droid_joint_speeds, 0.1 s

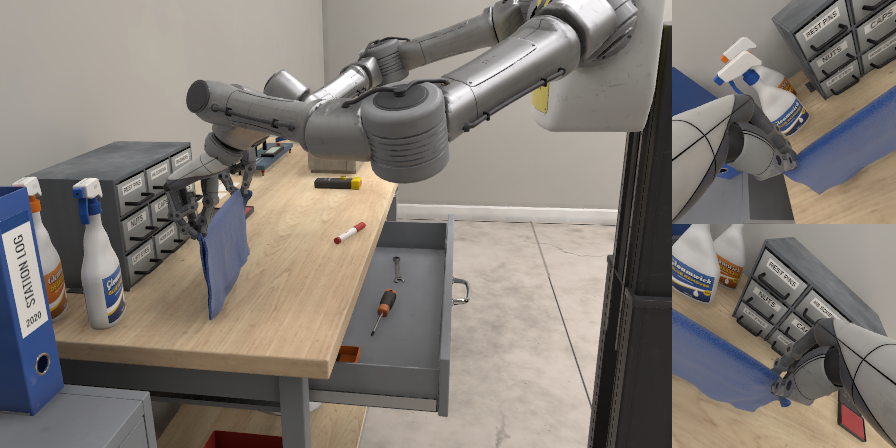R joints 70 26 -79 85 37 -69 81, 740 22 328, 0 0 -100, 100 6 0, 0, tips 17 42 135, 28 58 137, 6 59 136, -11 46 60. L joints 48 54 -41 84 -132 64 -142, 723 296 334, 0 -1 -100, -100 -5 0, 0, tips 17 -43 135, 22 -53 135, 5 -54 135, -12 -47 60. Torso joints 923. Camera 282 1288 688, 18 -93 -32, -98 -18 -3

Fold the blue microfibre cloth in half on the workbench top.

[0.00, 0.00, 0.00, 0.00, 0.00, 0.00, 0.00, 1.00, 0.000, 0.000, 0.000, 0.000, 0.000, 0.000, 0.000, 0.000, 0.000, 0.000, 0.000, 0.000, 0.00, 0.00, 0.00, 0.00, 0.00, 0.00, 0.00, 1.00, 0.000, 0.000, 0.000, 0.000, 0.000, 0.000, 0.000, 0.000, 0.000, 0.000, 0.000, 0.000, 0.000]
